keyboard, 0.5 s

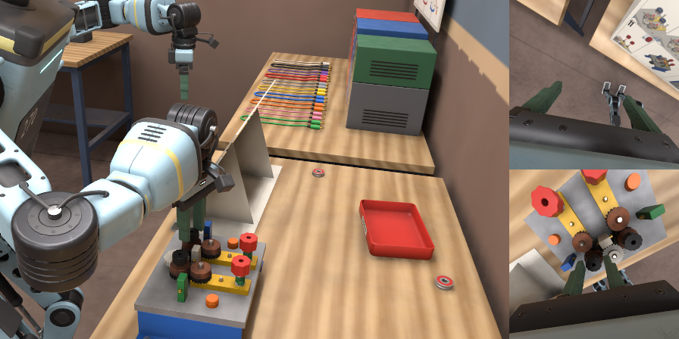R -89 522 781, 0 100 0, -50 0 -87, 34. L -179 446 1393, 0 100 0, 12 0 -99, 110. Base. Camera 654, 2 45 89, 100 -6 0

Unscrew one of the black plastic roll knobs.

R> f1 x34
